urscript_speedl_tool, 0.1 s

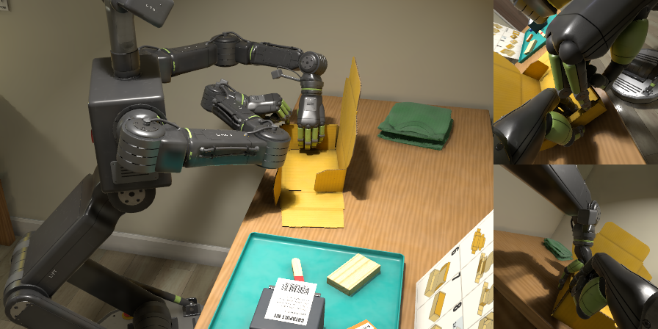R 94 808 1617, 57 81 13, 82 -57 2, 0, tips 21 44 80, 16 52 126, 6 44 75, -10 40 67, -23 39 60. L 149 865 1610, -1 98 17, 10 -17 98, 16, tips 16 -31 124, 21 -62 125, 4 -63 125, -12 -61 122, -28 -60 109. Base. Camera 1732, -1 50 86, 100 2 0

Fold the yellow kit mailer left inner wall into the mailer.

speedl(in_tool([0.000, 0.000, 0.000, 0.00, 0.00, 0.00]), a=5) # right
rq_move(255) # right
set_thumb([0.000, 0.000, 0.000]) # right
set_index([0.000, 0.000, 0.000]) # right
set_middle([0.000, 0.000, 0.000]) # right
set_ring([0.000, 0.000, 0.000]) # right
set_little([0.000, 0.000, 0.000]) # right
speedl(in_tool([0.000, 0.000, 0.000, 0.00, 0.00, 0.00]), a=5) # left
rq_move(251) # left
set_thumb([0.000, 0.000, 0.000]) # left
set_index([0.000, 0.000, 0.000]) # left
set_middle([0.000, 0.000, 0.000]) # left
set_ring([0.000, 0.000, 0.000]) # left
set_little([0.000, 0.000, 0.000]) # left
set_base([0.000, 0.000, 0.00])
